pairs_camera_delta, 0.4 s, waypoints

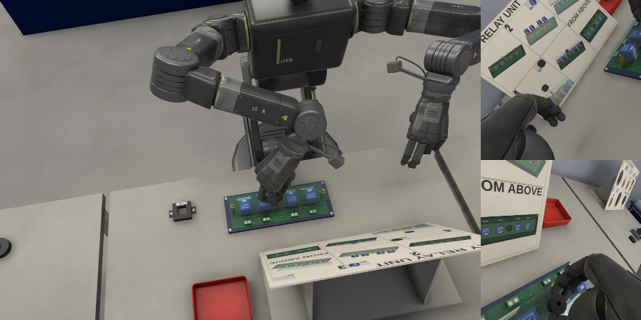R 92 86 945, 8 54 84, -78 56 -28, 19, tips 12 28 124, 24 62 125, 6 63 125, -10 43 56, -22 42 51. L 410 -29 932, 7 54 84, 29 -82 50, 67, tips 15 -6 124, 24 -88 125, 7 -88 126, -10 -40 66, -21 -39 60. Base. Camera 923, -8 -53 -84

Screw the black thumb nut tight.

R: position x=+0 y=+0 z=+0 rotation rx=+4.8 ry=+28.9 rz=+46.2 grip=-14 thumb thumb_x=+5 thumb_y=+17 thumb_z=-5 index index_x=-2 index_y=-6 index_z=-2 middle middle_x=+0 middle_y=-6 middle_z=-2 ring ring_x=+0 ring_y=-1 ring_z=+0 little little_x=+0 little_y=+0 little_z=+0 | L: position x=+0 y=+0 z=+0 rotation rx=-0.1 ry=-0.3 rz=-0.4 grip=+1 thumb thumb_x=+0 thumb_y=+0 thumb_z=+0 index index_x=+0 index_y=-1 index_z=+0 middle middle_x=+0 middle_y=+0 middle_z=+0 ring ring_x=+0 ring_y=+0 ring_z=+0 little little_x=+0 little_y=+0 little_z=+0 | base forward=+0 left=+0 turn_left=+0.0
